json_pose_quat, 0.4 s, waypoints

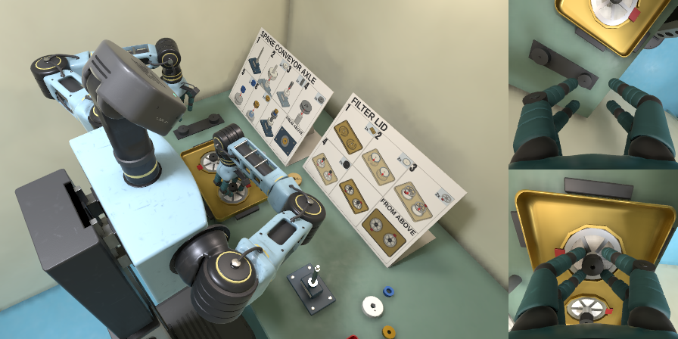R 318 144 34, 0 0 -100, -100 0 0, 21, tips 19 -18 132, 19 19 131, -19 18 131, -19 -18 132. L 308 441 139, 0 0 -100, -91 -42 0, 40, tips 18 28 131, 19 -28 131, -19 -28 131, -19 28 131. Base. Camera -19 -445 967, 36 51 -78, 82 -58 0
{"right": {"position": [0.318, 0.144, 0.034], "rotation": [0.002, -0.707, 0.708, 0.000], "gripper": 0.021, "thumb": [0.019, -0.018, 0.132], "index": [0.019, 0.019, 0.131], "middle": [-0.019, 0.018, 0.131], "ring": [-0.019, -0.018, 0.132]}, "left": {"position": [0.308, 0.441, 0.139], "rotation": [0.002, 0.844, -0.537, 0.001], "gripper": 0.040, "thumb": [0.018, 0.028, 0.131], "index": [0.019, -0.028, 0.131], "middle": [-0.019, -0.028, 0.131], "ring": [-0.019, 0.028, 0.131]}, "base": [0.000, 0.000, 0.000]}

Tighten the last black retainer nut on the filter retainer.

{"right": {"position": [0.318, 0.144, 0.035], "rotation": [0.001, -0.963, 0.270, 0.002], "gripper": 0.020, "thumb": [0.019, -0.018, 0.131], "ring": [-0.019, -0.019, 0.131]}, "left": {"position": [0.308, 0.441, 0.140]}}
